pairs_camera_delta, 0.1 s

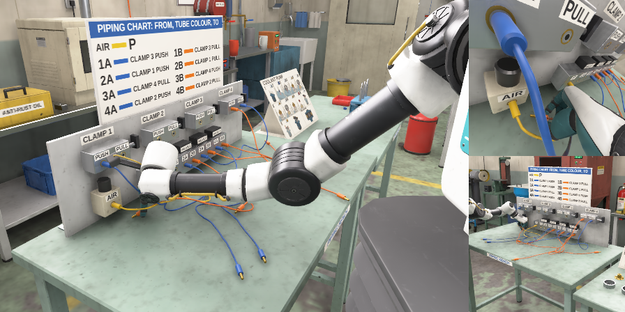R -243 145 970, -24 91 33, -14 -37 92, 0, tips 15 35 124, 16 56 125, 7 44 63, -10 42 56, -22 41 51. Base. Camera 528, 1 -92 -38

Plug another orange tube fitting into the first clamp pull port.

position x=+1 y=-7 z=-2 rotation rx=-0.1 ry=+0.1 rz=+1.1 grip=-1 thumb thumb_x=+2 thumb_y=+14 thumb_z=-5 index index_x=+2 index_y=-12 index_z=-4 middle middle_x=+0 middle_y=+1 middle_z=-1 ring ring_x=+0 ring_y=+1 ring_z=-1 little little_x=+0 little_y=+1 little_z=+0 | base forward=+0 left=+0 turn_left=+0.0
